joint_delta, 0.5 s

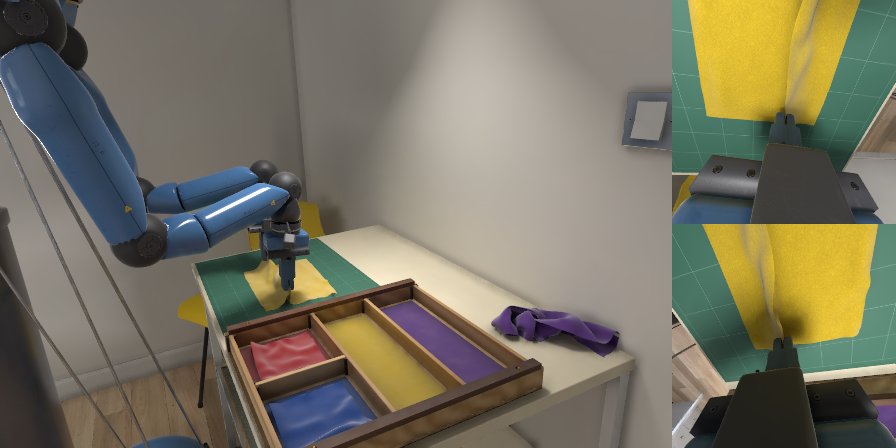R joints -18 10 91 1 -105 -69, 459 -85 840, -8 0 -100, 100 -5 -8, 2. L joints -13 10 91 1 -106 -80, 467 122 839, -8 0 -100, -100 5 8, 2. Torso joints 725. Base. Camera 195 -1021 1286, 37 88 -31, 91 -41 -7

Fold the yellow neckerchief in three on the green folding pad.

R517547449510483486502 L507548448502486494498 B500500500
